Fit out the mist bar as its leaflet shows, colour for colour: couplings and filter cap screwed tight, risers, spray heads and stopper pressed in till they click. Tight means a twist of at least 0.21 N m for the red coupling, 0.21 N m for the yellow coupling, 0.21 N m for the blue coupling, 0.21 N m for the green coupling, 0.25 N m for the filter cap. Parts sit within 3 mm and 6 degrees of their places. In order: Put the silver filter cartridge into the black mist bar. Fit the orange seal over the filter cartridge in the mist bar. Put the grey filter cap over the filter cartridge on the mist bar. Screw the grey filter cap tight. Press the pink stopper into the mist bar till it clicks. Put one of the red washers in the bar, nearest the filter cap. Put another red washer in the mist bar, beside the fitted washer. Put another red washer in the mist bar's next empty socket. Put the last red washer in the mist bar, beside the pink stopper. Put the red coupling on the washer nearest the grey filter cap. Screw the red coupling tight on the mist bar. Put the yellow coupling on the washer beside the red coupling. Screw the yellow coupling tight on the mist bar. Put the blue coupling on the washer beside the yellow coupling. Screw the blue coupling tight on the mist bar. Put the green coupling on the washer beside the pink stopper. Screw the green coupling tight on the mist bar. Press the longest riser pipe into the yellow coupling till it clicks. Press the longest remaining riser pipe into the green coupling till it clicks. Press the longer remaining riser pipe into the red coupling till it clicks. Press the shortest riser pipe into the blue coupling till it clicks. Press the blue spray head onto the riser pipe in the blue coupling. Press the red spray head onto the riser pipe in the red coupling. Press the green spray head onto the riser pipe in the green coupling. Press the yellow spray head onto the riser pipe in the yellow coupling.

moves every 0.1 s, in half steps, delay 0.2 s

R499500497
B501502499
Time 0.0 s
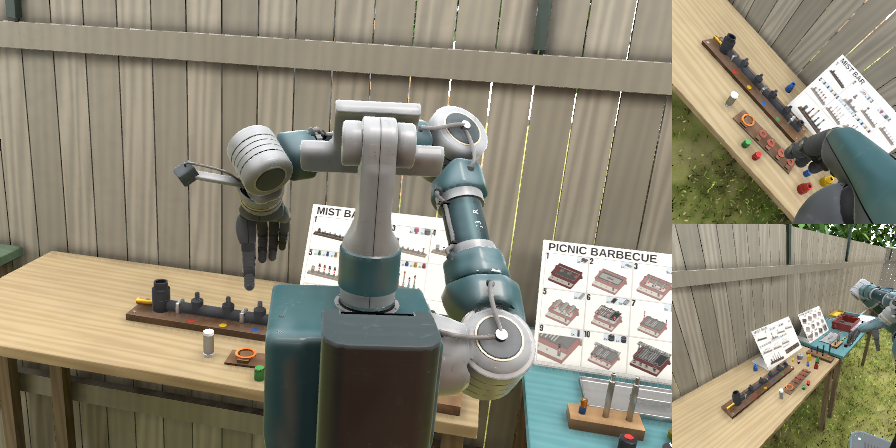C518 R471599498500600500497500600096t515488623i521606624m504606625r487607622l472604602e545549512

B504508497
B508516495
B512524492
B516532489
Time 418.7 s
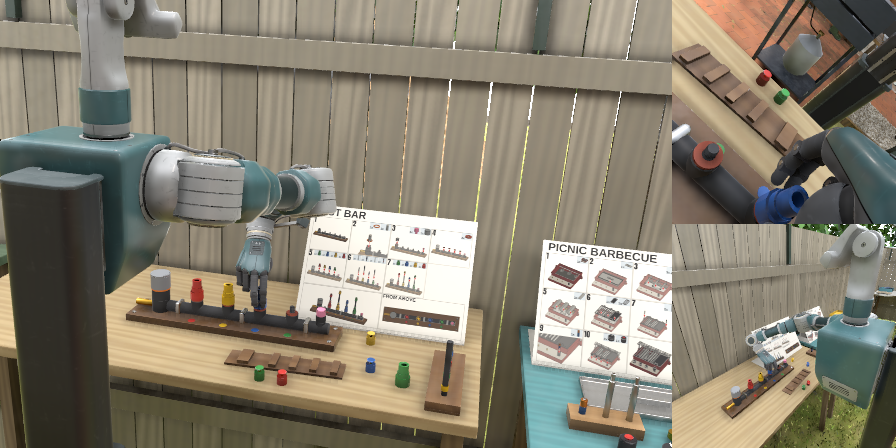C518 R463666619500600500495500400030t515524624i524569625m507569625r490540566l479539560e490588576

Ri500495500m499500500
Ri499494500
Rt500506499i499497499m500496498
Rt501516496i498493497m500491497r500501498l500501498
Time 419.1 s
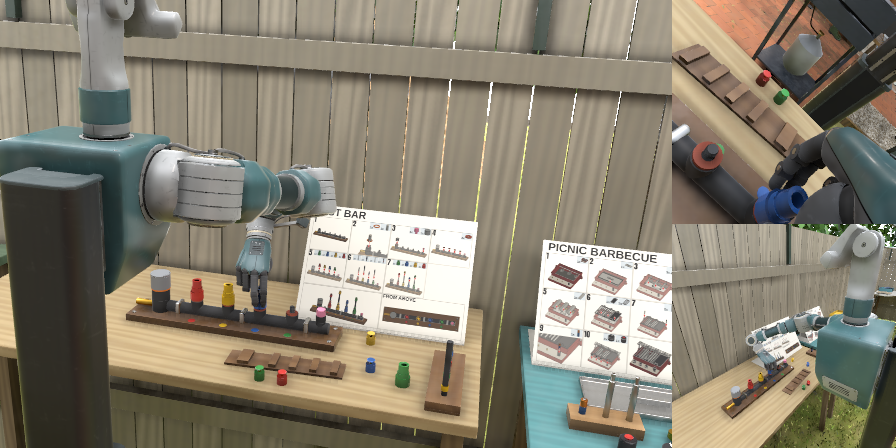C518 R463666619500600500495500400027t515523625i524564626m507566626r490540566l479539560e490588576

Rt502521494i498491496m500488496r500500497l501500497
Rt501518495m499490497l501501497
R496500498501504498500r500500497l501501497
R496498498501508498500r500500497l501500498
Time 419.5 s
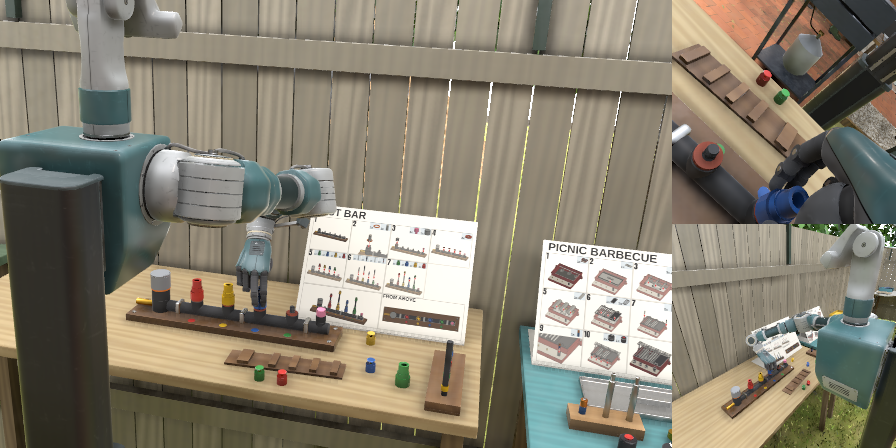C518 R463666619500600500495500400024t515526624i523563625m506566625r490541564l479539558e490588576

R496498498500516500500l500500498
R496500498500524500500r500500497l500500498
R496500498500532500500t502519495i499490497m500490496l500500498
R496498498500536500500t502521494i499489497m500488496r500501497l500501498
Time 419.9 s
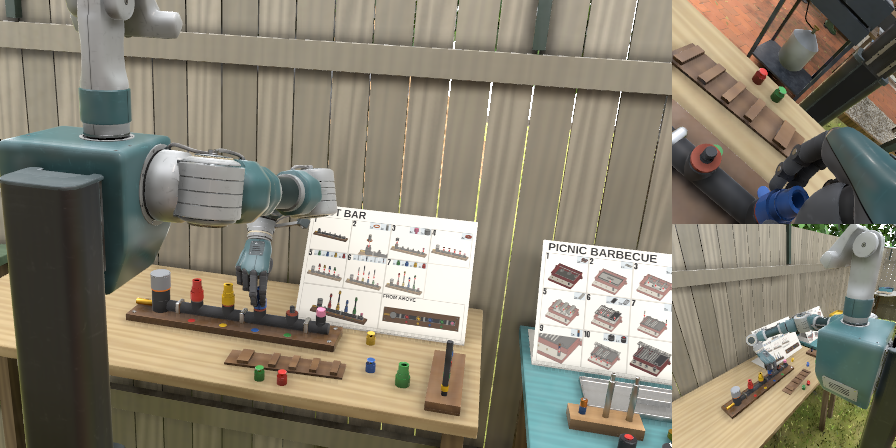C518 R463666619500600500489500401023t515526624i523563625m506565625r490540561l479540555e491589576

R496500498500538500500t502524493i498488497m500487495l500501498
R496500498502540501500
R497500496502542501500t502525492i498488496r500501499l500501499e525500486
R496500498500540500500e525498486
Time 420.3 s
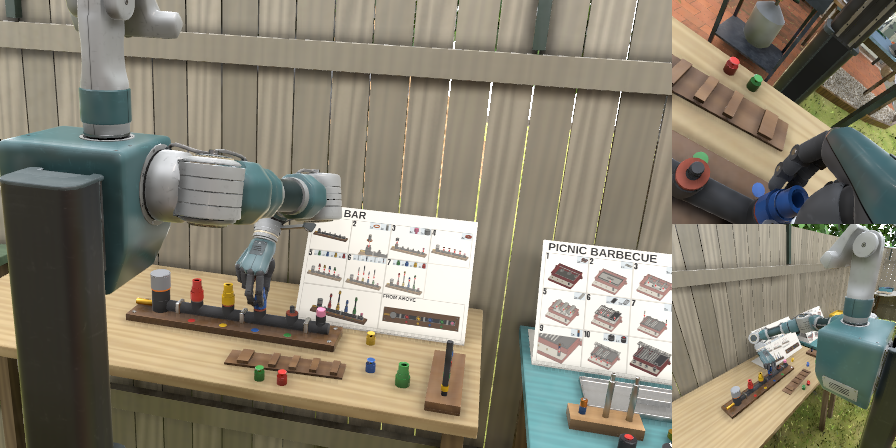C518 R463666619500600499466500406023t515526624i524563625m506565625r490541558l479540552e494590573

R496500498500540500500e526502484
R496500498500540500500t501518495i498492497m500490496r499501499l500501499
R496500498500540500500t501520494i498491497m500489496
R496500498500540500500r499501499
